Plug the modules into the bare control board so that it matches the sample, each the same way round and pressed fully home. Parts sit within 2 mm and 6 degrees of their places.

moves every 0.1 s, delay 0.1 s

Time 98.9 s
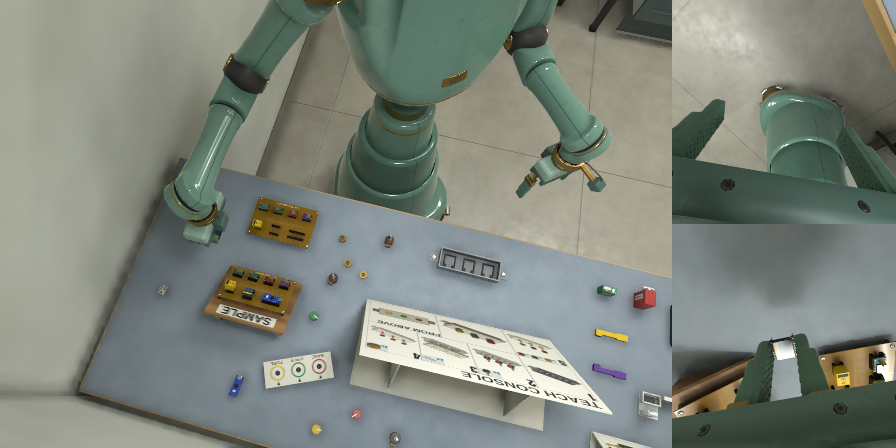C569 R428751340497600499526502597023e451695410 L623751371498600500409498460110e604705443

R533501508
R532500508
R533499508500501499500
R531501508
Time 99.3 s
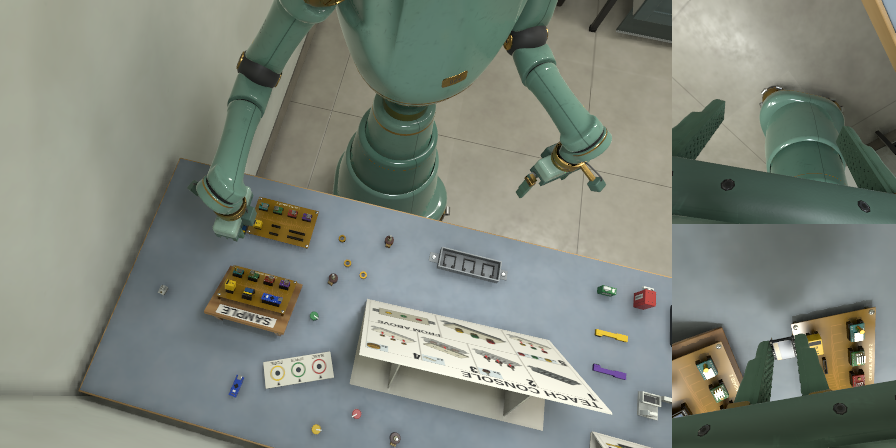C569 R442751344497600499526502597023e457698415 L623751371498600499409498460110e604705443

R529505507
R524510506
R518514504
R511515503
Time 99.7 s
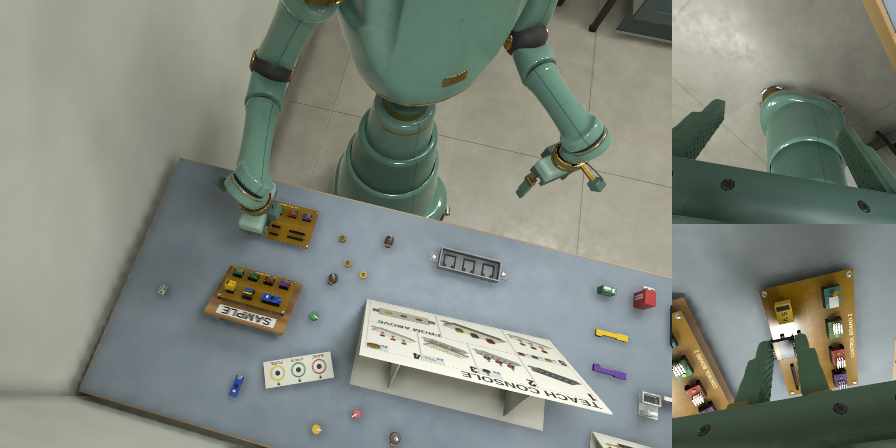C569 R454753347497600499527502596023e462700419 L623751371498600499409498460110e604705443

R505512501
hold
R500501500
hold
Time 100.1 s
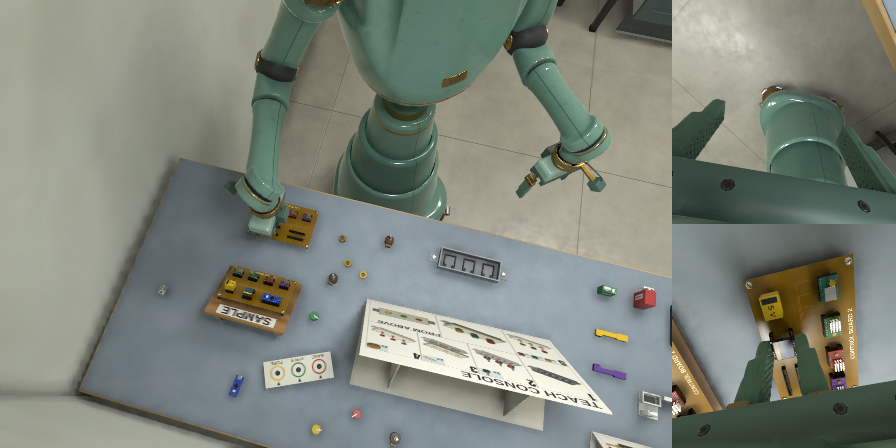C569 R457758347497600499527502596023e464701419 L623751371498600499409498460110e604705443

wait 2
R501501500
R502502500
R502503500
R501502499500500501500
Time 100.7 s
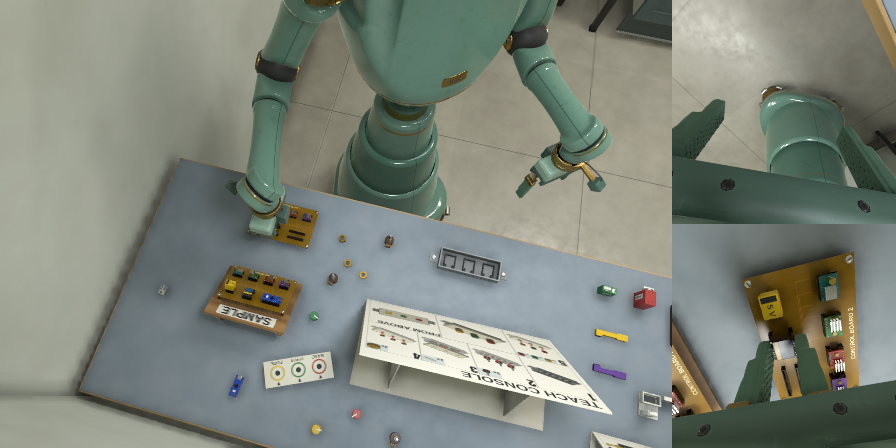C569 R458759347497600499527502596023e465701419 L623751371498600499409498460110e604705443

hold
hold
hold
hold
hold
